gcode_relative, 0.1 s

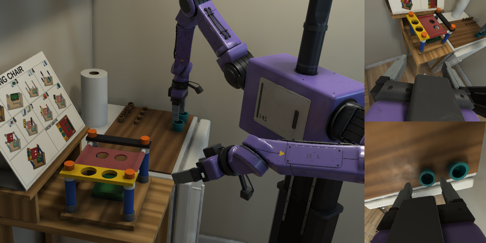R 67 -598 936, 0 0 -100, -77 -63 0, 74. L 474 46 1140, 20 -79 -57, -97 -24 0, 94. Base. Camera 1059 784 1735, -53 -72 -44, -82 56 7

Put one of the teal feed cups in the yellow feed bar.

T1 G91 G1 X-0.7 Y-0.1 Z-7.7
